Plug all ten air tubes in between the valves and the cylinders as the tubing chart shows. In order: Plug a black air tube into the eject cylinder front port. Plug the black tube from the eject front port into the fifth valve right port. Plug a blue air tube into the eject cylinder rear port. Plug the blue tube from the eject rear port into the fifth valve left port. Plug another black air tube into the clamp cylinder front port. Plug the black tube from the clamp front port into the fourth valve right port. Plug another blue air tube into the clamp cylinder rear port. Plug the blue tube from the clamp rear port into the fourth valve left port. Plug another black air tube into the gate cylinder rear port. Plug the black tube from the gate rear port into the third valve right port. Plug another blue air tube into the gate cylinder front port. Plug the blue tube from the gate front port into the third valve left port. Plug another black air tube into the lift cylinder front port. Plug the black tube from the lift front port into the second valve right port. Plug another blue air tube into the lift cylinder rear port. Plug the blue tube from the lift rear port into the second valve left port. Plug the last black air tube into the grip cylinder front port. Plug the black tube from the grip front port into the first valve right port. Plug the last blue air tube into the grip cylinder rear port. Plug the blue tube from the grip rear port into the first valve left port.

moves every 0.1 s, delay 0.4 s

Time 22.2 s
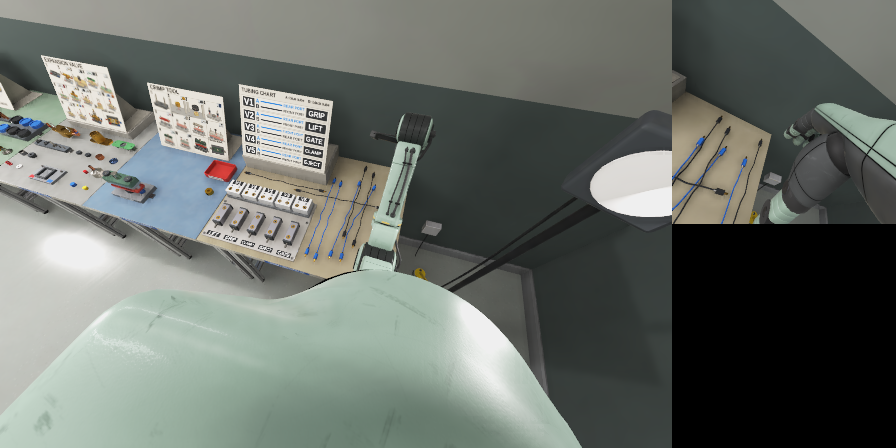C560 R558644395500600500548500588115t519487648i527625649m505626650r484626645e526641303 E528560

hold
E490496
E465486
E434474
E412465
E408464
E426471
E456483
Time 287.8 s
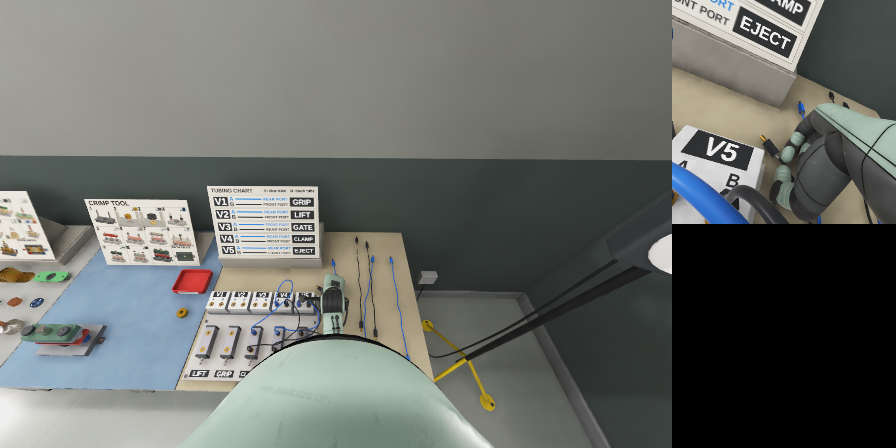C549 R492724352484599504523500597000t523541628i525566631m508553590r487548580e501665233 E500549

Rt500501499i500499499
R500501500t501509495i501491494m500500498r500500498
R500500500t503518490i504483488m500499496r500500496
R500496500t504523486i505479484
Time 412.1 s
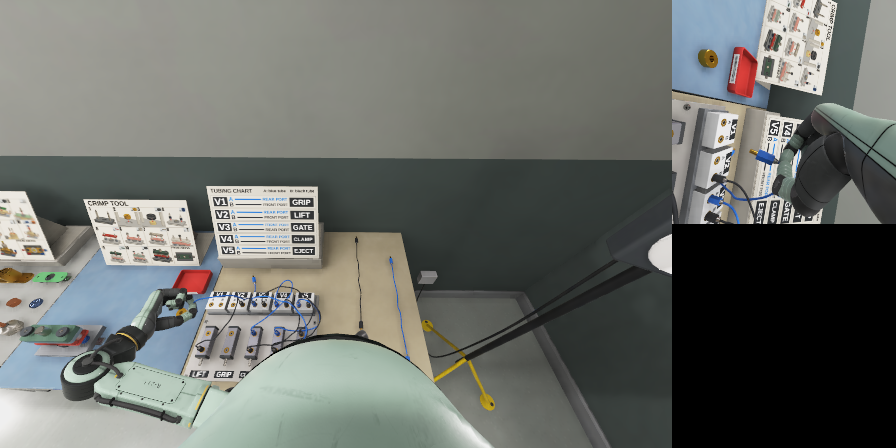C549 R393673320567554551441498581000t523548629i525561631m508555576r487552567e457656252 E500549

R499513498
R501507499i505479484
R500503500t502518489i504482487m500500499
Rt501514492i503486490m500500498r500501499
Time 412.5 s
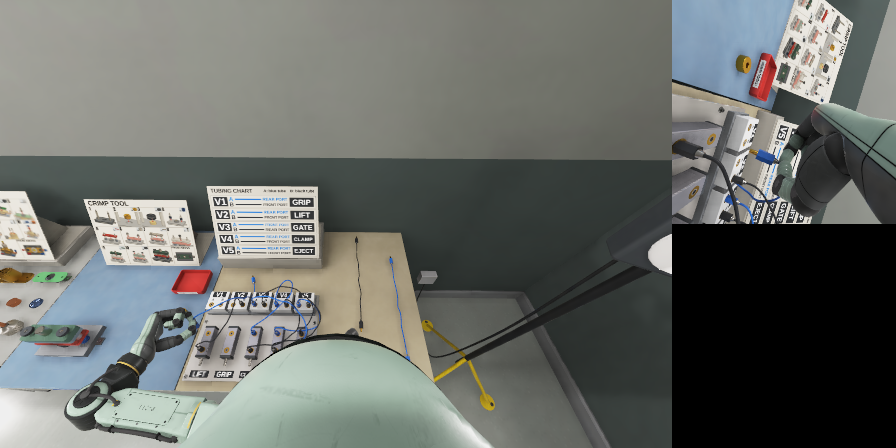C549 R390685313571541557438500578000t523548628i525561631m508555576r487552567e455655248 E500549

Rt501510495i502489493
Rm499500500
Rt501511494m500500501r500499501
R501499500501500500500
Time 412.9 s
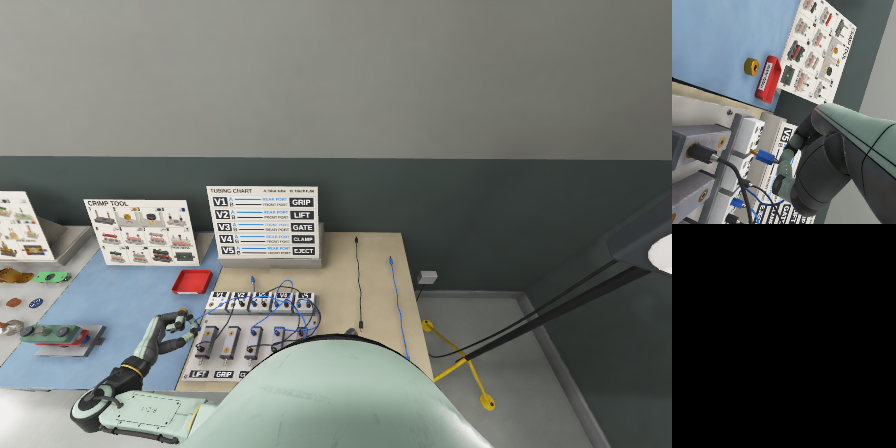C549 R390688313571541557437500578000t523548629i525561631m508555575r487552567e455655248 E500549

Ri501488492
R500500500
hold
hold
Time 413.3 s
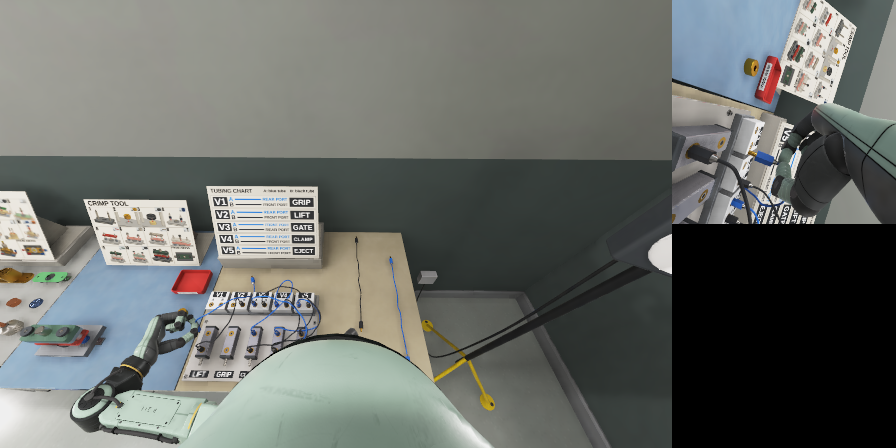C549 R390688313571541557437500578000t523546630i527562632m508555575r487552566e455655248 E500549

hold
R501507501
R502513502
R502515503
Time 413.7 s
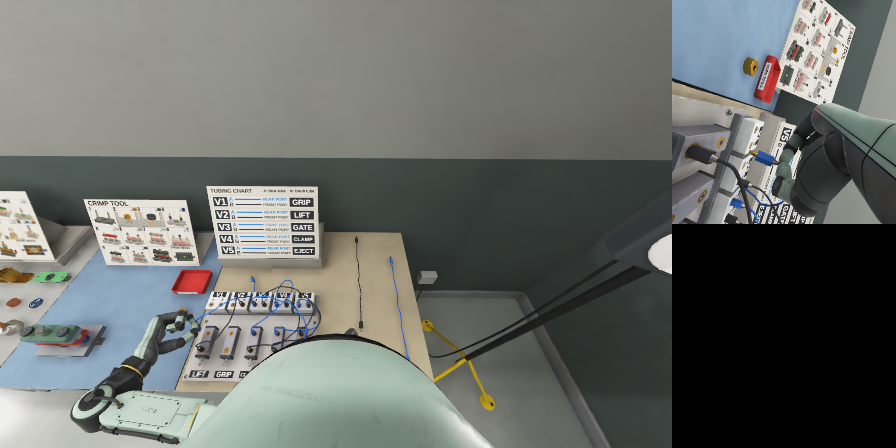C549 R390688313571541557437500578000t523546630i526562632m508555575r487552567e455655248 E500549

R502515503
R502515503
R502515502
R501511501
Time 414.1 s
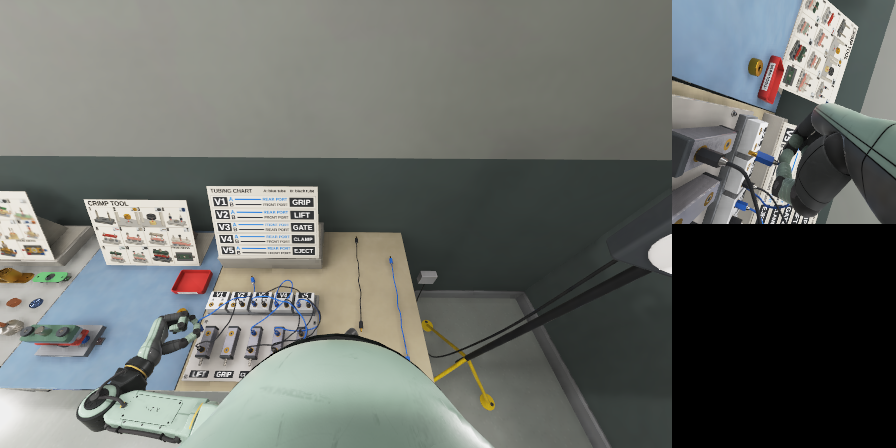C549 R390692314571541557437500578000t523546630i526562632m508555575r487552567e455655248 E500549

R501507501
R500506500
R500505500
R500503500
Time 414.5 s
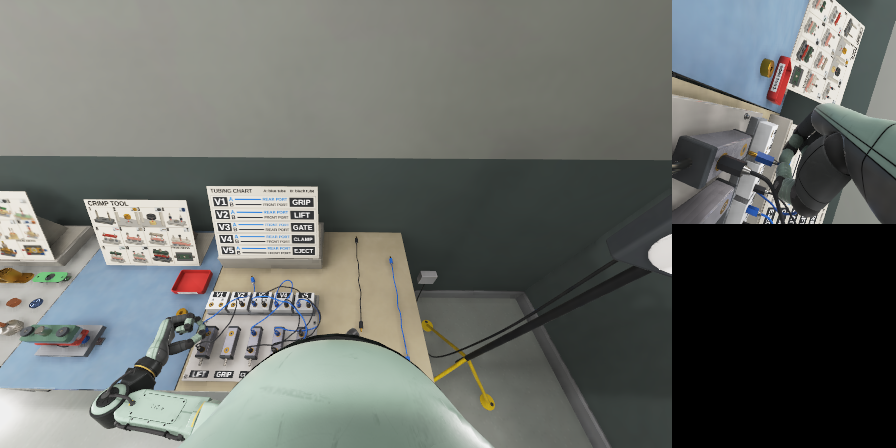C549 R391698315571541557437500578000t523546630i526562632m508555575r487552567e455655249 E500549

R500502500
R499502498t502514491i503486490m500499501
R498502496t502517490i503484489
R497502495t503519489i504482487
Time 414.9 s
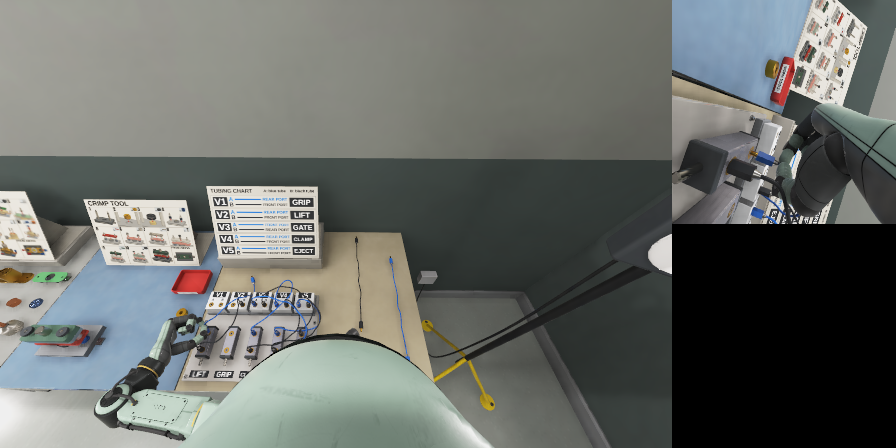C549 R391701315571541557437499578000t523546630i526562632m508555575r487552567e454654249 E500549

R497502496t503521487i505480485
Rt503523485i505479483
R500501499t503524484i505478482
Ri505478483
